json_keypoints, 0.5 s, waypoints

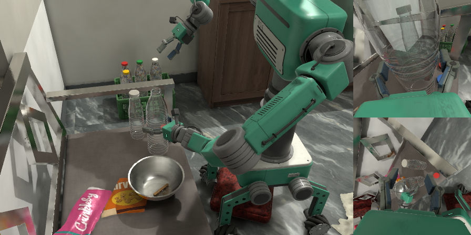R 450 -214 368, 70 12 -71, -61 -42 -67, 62. L 512 -31 150, 59 -79 -17, -80 -60 0, 107. Camera 557 1033 988, -10 -79 -61, -99 12 0
{"right": {"points": [366.7, -227.8, 453.0, 475.5, -196.5, 395.6, 424.9, -230.9, 340.3]}, "left": {"points": [441.6, 63.2, 170.8, 461.7, -69.4, 150.0, 563.2, 6.6, 149.8]}}

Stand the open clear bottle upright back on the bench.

{"right": {"points": [366.3, -228.1, 453.3, 475.1, -196.8, 396.0, 424.6, -231.2, 340.6]}, "left": {"points": [428.0, 81.9, 174.4, 444.6, -53.5, 154.0, 553.3, 28.3, 153.4]}}
